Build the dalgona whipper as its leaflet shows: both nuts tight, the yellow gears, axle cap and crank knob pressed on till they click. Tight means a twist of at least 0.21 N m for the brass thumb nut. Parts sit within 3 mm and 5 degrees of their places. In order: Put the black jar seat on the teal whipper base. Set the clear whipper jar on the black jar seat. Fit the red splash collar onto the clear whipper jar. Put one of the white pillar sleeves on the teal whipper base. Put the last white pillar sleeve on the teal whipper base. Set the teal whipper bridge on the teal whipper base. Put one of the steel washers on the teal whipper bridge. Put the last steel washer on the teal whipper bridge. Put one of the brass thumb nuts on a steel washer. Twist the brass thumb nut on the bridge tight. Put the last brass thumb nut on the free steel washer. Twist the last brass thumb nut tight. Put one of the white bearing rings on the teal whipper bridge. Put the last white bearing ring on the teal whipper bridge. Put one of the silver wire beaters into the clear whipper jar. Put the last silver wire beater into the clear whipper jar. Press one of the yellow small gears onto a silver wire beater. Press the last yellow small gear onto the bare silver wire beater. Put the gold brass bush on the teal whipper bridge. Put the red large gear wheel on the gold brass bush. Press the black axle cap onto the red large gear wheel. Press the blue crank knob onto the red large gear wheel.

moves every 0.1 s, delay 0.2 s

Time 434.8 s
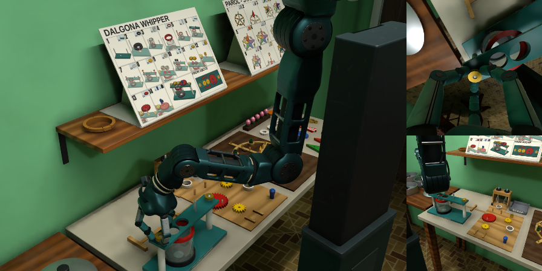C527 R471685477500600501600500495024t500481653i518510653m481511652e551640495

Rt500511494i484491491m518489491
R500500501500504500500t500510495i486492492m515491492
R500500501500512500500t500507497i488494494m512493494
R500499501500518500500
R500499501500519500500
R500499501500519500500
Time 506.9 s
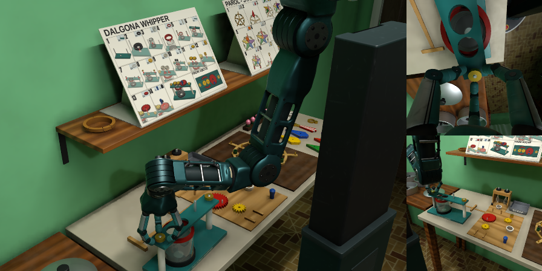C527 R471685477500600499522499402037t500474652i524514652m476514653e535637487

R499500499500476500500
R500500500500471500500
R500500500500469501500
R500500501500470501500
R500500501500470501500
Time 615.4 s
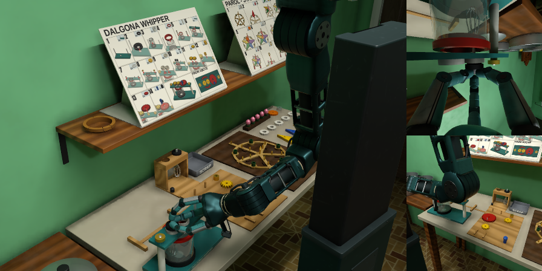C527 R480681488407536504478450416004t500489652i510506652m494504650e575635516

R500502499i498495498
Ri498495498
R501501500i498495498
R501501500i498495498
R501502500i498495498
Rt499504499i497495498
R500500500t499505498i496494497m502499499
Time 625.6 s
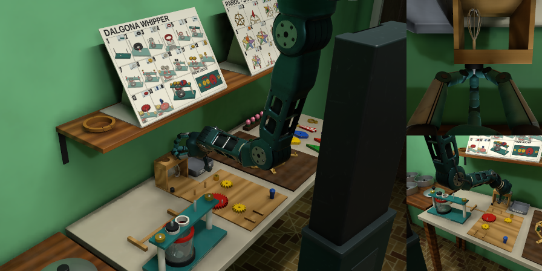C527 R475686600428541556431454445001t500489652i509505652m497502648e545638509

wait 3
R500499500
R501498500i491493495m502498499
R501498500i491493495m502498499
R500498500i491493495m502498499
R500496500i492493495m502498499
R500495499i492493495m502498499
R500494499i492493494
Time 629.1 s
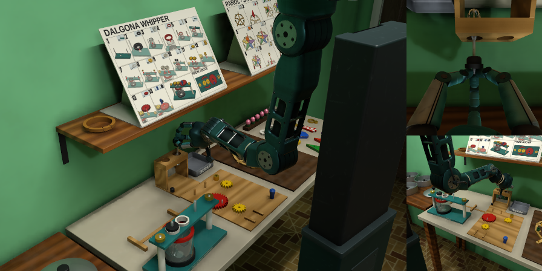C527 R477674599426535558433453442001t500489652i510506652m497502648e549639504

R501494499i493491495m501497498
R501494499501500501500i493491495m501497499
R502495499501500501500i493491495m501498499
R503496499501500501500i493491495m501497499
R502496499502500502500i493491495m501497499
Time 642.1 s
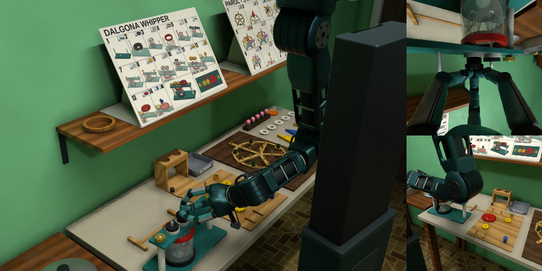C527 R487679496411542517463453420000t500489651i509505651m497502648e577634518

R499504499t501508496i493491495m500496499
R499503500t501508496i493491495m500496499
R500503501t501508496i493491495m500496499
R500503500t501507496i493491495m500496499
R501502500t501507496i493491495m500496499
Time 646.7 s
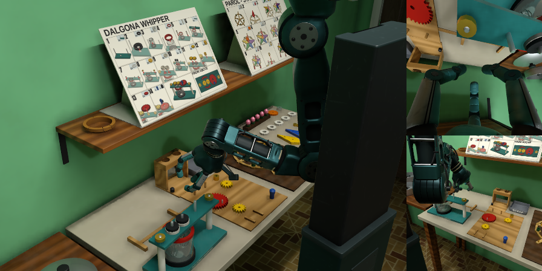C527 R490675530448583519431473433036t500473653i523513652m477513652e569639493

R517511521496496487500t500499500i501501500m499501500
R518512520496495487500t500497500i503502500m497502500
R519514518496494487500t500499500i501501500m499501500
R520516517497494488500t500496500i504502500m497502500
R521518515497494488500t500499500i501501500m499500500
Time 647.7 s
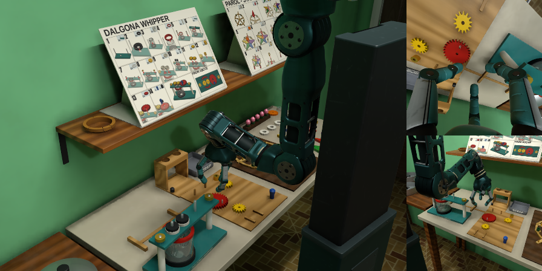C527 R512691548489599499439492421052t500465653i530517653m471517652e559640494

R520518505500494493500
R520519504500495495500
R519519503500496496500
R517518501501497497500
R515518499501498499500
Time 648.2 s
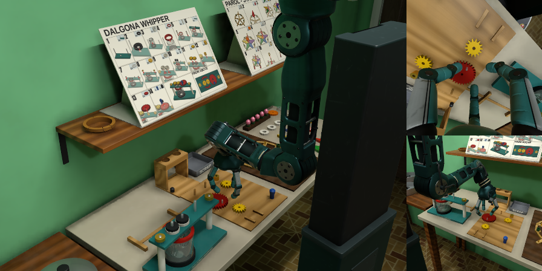C527 R523701552502600497448499415053t500465653i530517653m470517652e560639492

R512517497501500502500
R509515496502502504500
R505510497502502503500
hold
hold
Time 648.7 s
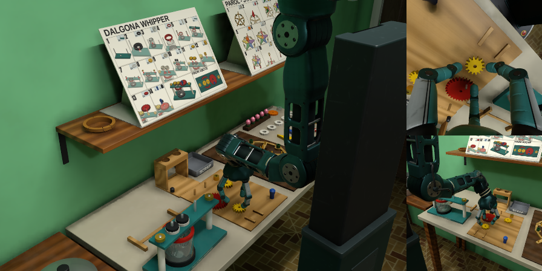C527 R530710551501600499448500414053t500465653i530517653m470517652e564639488

hold
hold
hold
R500501500
R501504500
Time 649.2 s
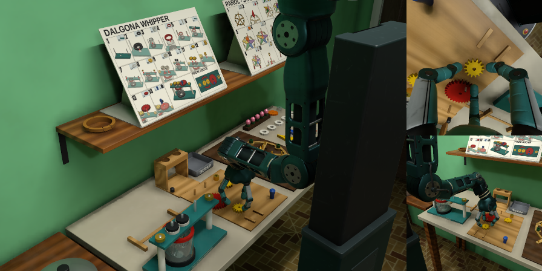C527 R530710551500600500448500415053t500465653i530517653m470517652e564639487

R502505500499501500500
R502505501
R501505500
R501505499
R501505499
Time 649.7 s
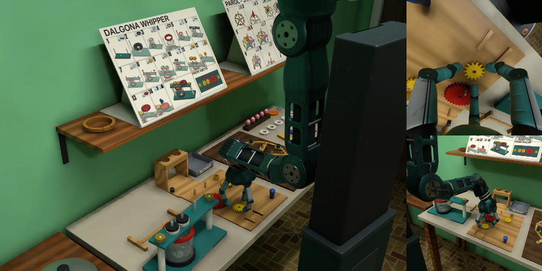C527 R530713551500600499447499415053t500465653i530517653m470517652e563639488

R501505500
R500503500
R500502500
hold
R500501501
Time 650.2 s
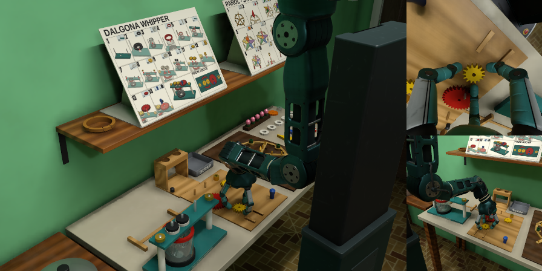C527 R531715551500600499447499415053t500465653i530517653m470517652e563639488

R500501501
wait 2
Rt500502500i499499500
Rt500506500i496497500m504498500
hold
Rt500506500i496497500m504498500
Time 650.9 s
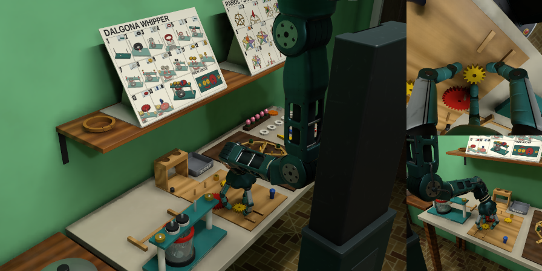C527 R531715551500600499447499415052t500466653i529517653m470517652e563639488

Rt500506500i496497500m504498500
Rt500506500i495497500m504498500
Rt500502499i498499499m502499499
Rt500508496i490494495m509495496
Rt500514494i483490492m517491493
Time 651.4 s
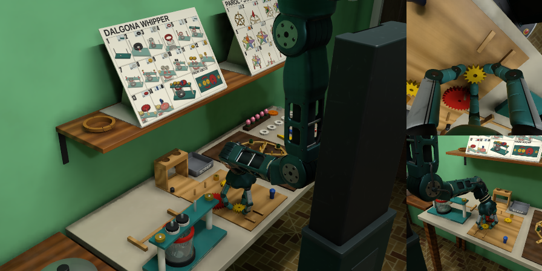C527 R531715551500600499447499415041t500473653i525514653m474515652e563639488

Rt500516493i481489491m519489491
hold
Rm519489491
Rt500511496
hold
hold
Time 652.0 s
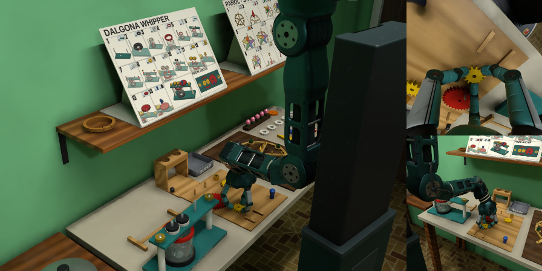C527 R531715551500600499447499415032t500480650i520512651m475514652e563639488

R500500500
R500498500
R500497500
R500495500
R500494499
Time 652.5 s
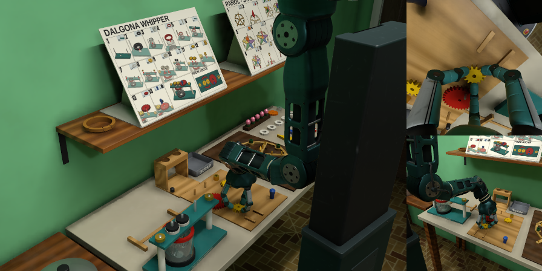C527 R531714551500600499447499415032t500480650i521512651m475514652e563639488

R500494499
R500496500
hold
hold
hold
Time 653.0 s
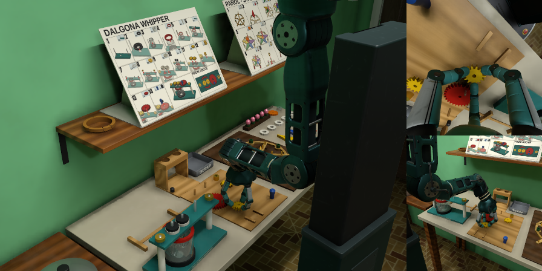C527 R531712551500600499447499415031t500481650i521512651m475514652e563639487

hold
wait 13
R498496499500501501500
R496491498
R495489498
R494488498500499500500
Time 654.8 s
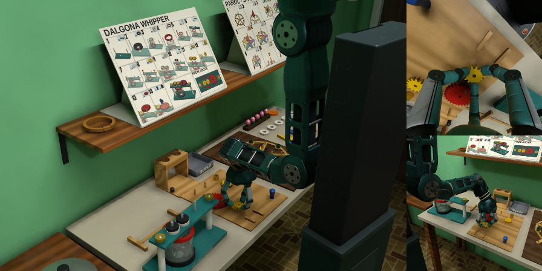C527 R530711550500600499446499416031t500481650i521512651m475514652e564639487

R492486498500497500500
R490485498499496500500
R488484498500494500500
R486483497500493500500
R485482495500492500500
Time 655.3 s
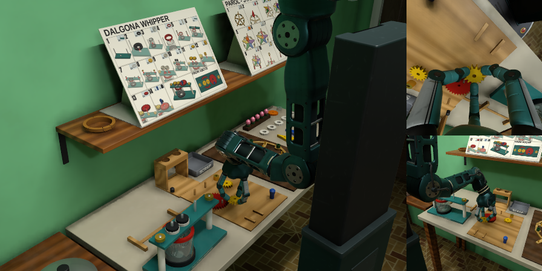C527 R526703549499600499450499413031t500481650i521512651m475514652e564639488

R484481494500491501500
R484480493500490501500
R484480492500489500500
R484480491500488500500
R485480489500487501500
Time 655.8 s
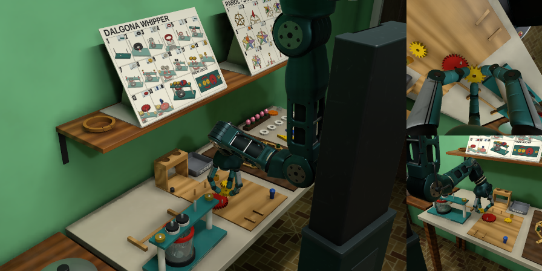C527 R518693546499600499466499406031t500481650i520512651m475514652e565639490

R485481488500487501500
R486482488500487500500
R485482487500486501500
R484482485500486501500
R484484483500486501500
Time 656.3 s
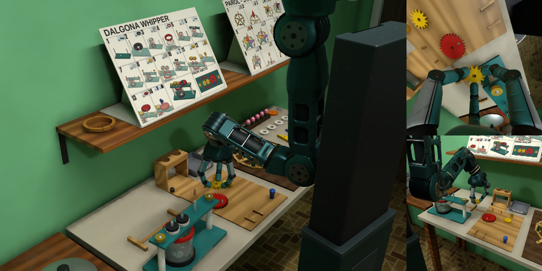C527 R510682540499600500490500401031t500481650i520512651m475514652e565639491

R484485482500485501500
R485488481500485501500
R486489481501485501500
R487490481501485501500
R488491480500486501500
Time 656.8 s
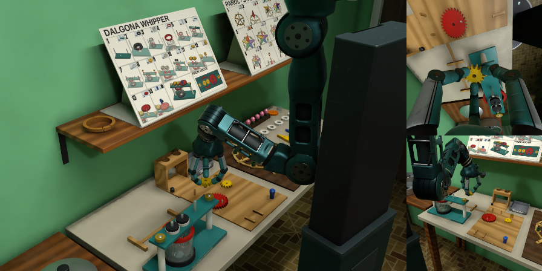C527 R501674530498600501517501402031t500481650i520512651m475514652e565639494

R488493480500486501500
R489495480500486501500
R490496479500487501500
R491497478500487501500
R491498479500487501500
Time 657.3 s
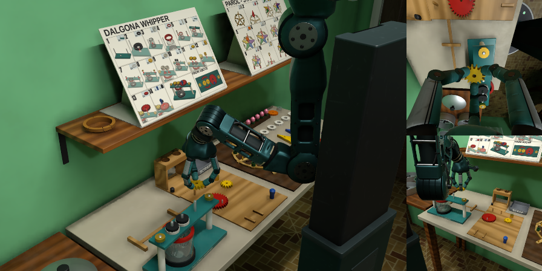C527 R495670519496600501543503410031t500481650i520512651m475514652e565639495

R492500479500488500500
R492502479500489500500
R492504480500489501500
R492504482500490501500
R494504483500491500500
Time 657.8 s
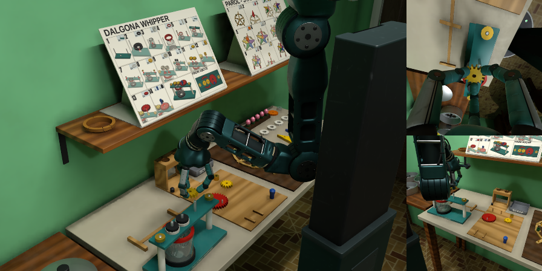C527 R490670508495600501562504422031t500481650i520512651m475514652e565639497

R494504485500492500500
R495504488500493500500
R495505490501493500500
R495506492501494500500
R495507496500496499500
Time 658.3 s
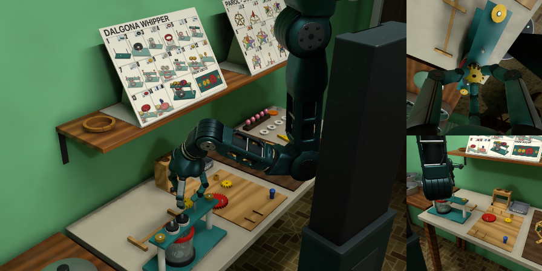C527 R487673500495600502574505433031t500481650i520512651m475514652e564639498

R496507498500497499500
R498506500
R500505500
hold
hold
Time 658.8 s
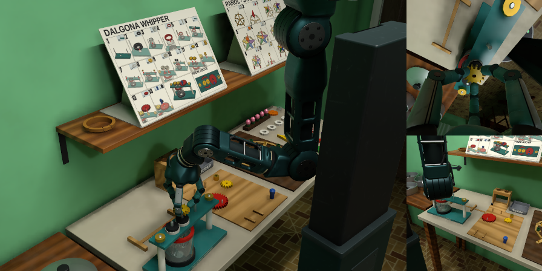C527 R485676498496600502578505437031t500481650i520512651m475514652e563639498

hold
R500500500
R500501499500500499500
R501501499
hold
R501501500499500500500
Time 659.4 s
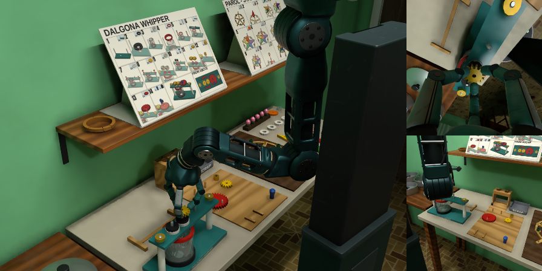C527 R485677498496600502578504437031t500481650i520512651m475514652e563639498

hold
hold
R500501500
hold
R500502500
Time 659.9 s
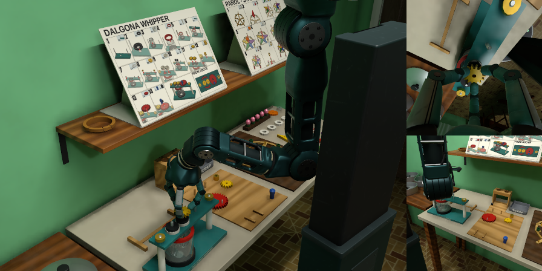C527 R485677498496600501578504437031t500481650i520512651m475514652e564639498

hold
R501501500
R501501500
R500501500
hold
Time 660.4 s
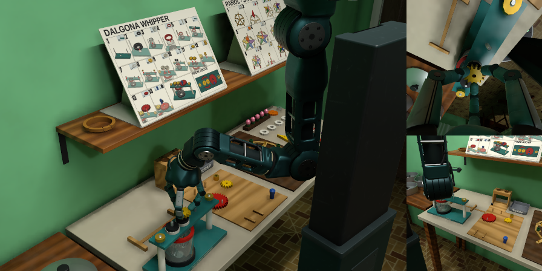C527 R486678498496600501578504437031t500481650i520512651m475514652e564639498

R500501500
hold
R500501500
R499502500
R499502500
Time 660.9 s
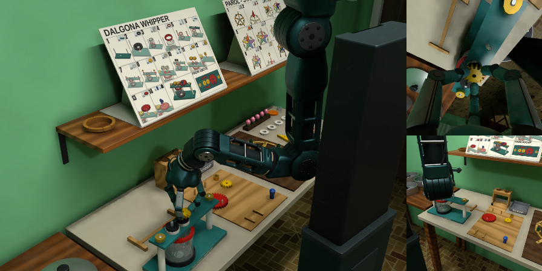C527 R486679498496600501578504437031t500481650i520512651m475514652e564639498

R500502500
hold
R500501500
R500501500
R500501500
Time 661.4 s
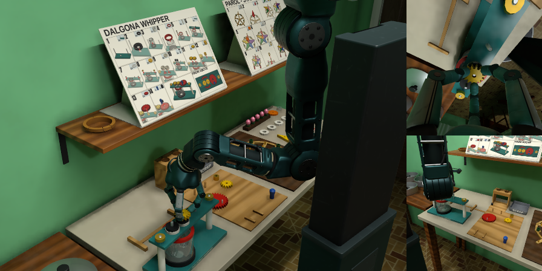C527 R485680498496600501578504437031t500481650i520512651m475514652e564639498

R500501500
R500502500
R501502500
R501502500
hold
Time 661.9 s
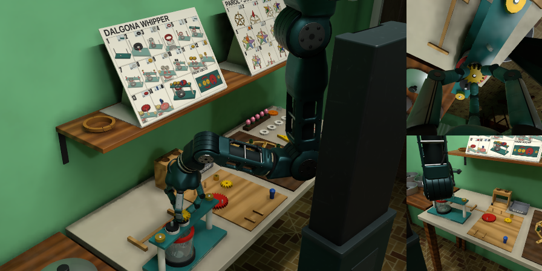C527 R485681498496600501578504437031t500481650i520512651m475514652e565639498

R500501500
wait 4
R500501501
hold
R500501500
hold
R500502500
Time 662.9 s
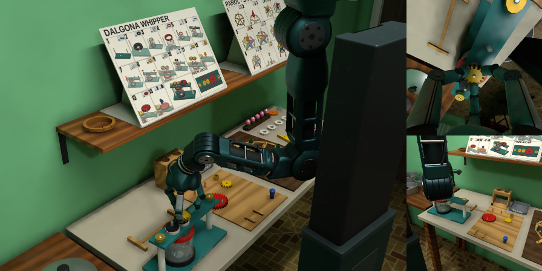C527 R485681498496600501578504437031t500481650i520512651m475514652e565639498

R500502500
R500502500
R500503500
hold
R500504500
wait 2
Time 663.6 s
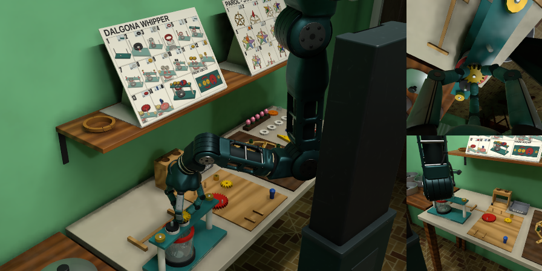C527 R485681498496600501578504437031t500481650i520512651m475514652e565639498

R500505501
R500506501
hold
hold
R500507501
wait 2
R500506501
R500504501
R500503500
R500501500
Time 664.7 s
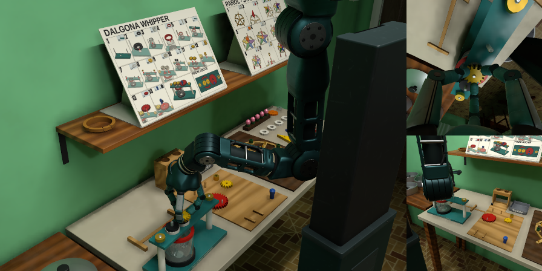C527 R485681498495600501578504437031t500481650i520512651m475514652e565639498

R501500500
R501499500
hold
R501498499
hold
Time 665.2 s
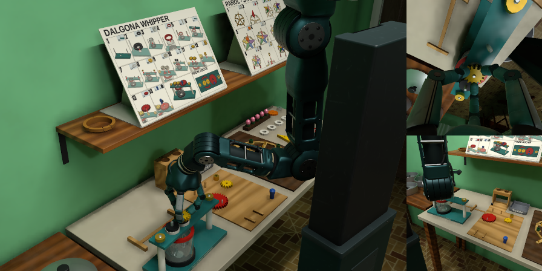C527 R485681498496600501578504437031t500481650i520512651m475514652e565639498

hold
hold
R500501501
R499502501t500507496m518489491
R499501501t500502498i491495495m513493494
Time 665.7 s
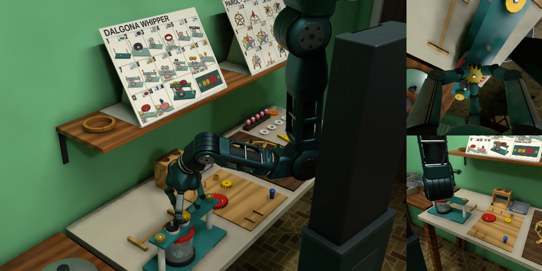C527 R485681498496600501578504437030t500481650i520512651m475514652e565639498

Rt500492502i501501500m502499499
Rt500484503i509505502m495503501
Rt500483503i511506502m493504501
Rt500488501i511506501m493504501
Rt500497500i504503500
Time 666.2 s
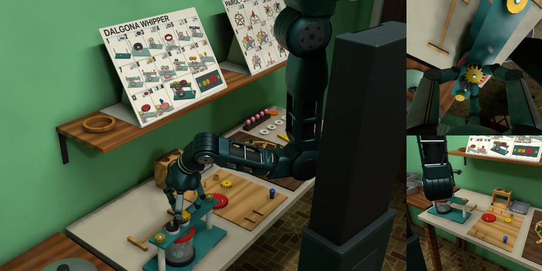C527 R485681498496600501578504437047t500467652i527515652m472516652e565639498

Rm499501500
Rm501500500
R500499500
R500496501
R501491500
R501489500
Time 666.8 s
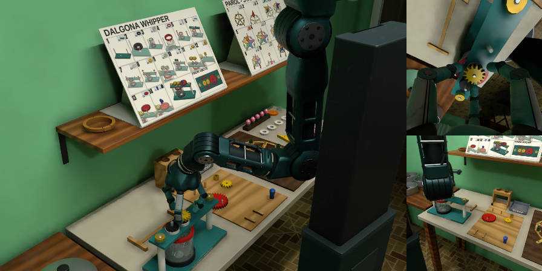C527 R485680498496600501578504437055t500464652i531518653m469518653e565639498

R501492500
hold
hold
hold
R503497501
R506494504
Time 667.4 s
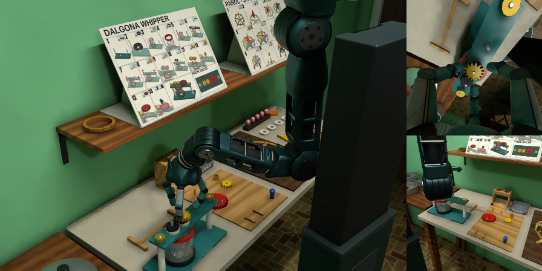C527 R486677498496600501578504437055t500464652i531518653m469518653e564639498

R508493508500501499500
R508494511500504499500
R508495514500506500500
R507496516500508500500
R507497517500510499500
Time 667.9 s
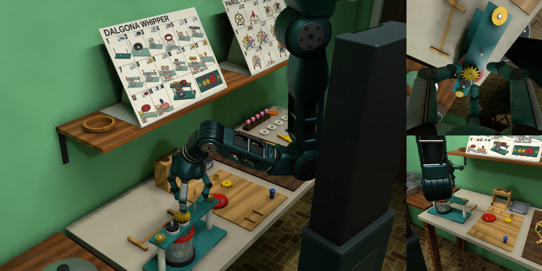C527 R490674503497600501575503434055t500464652i531518653m469518653e567639498

R507498518500512499500
R507499519500514500500
R507500521500514500500
R508502523500515499500
R508504525500516499500
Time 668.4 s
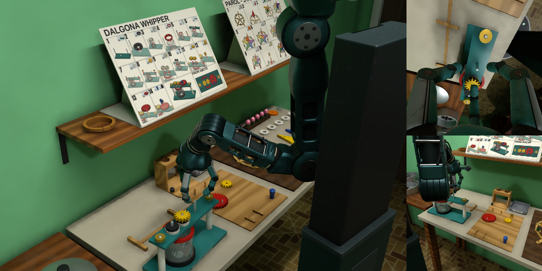C527 R493673513498600501558502418055t500464652i531518653m469518653e567639496

R507506526500517499500
R507508526499517499500
R508510528500517500500
R509512530500517499500
R510513531500517499500
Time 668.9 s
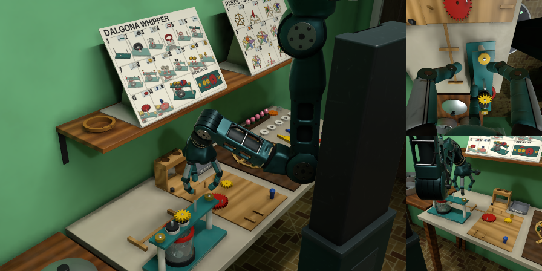C527 R498677527499600500529500404055t500464652i531518653m469518653e565639494

R510513531500518499500
R510515531500517499500
R509516532500516499500
R509517531501516499500
R509518531501516499500
